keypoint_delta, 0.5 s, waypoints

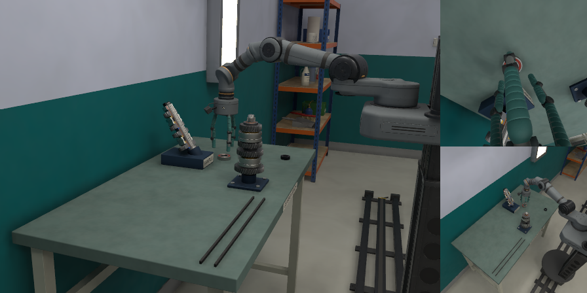R 29 458 1782, 0 100 1, 98 1 -21, 76. Base. Camera 516, 1 25 97, 100 -2 0

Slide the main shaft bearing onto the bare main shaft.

R498538502 B500500500
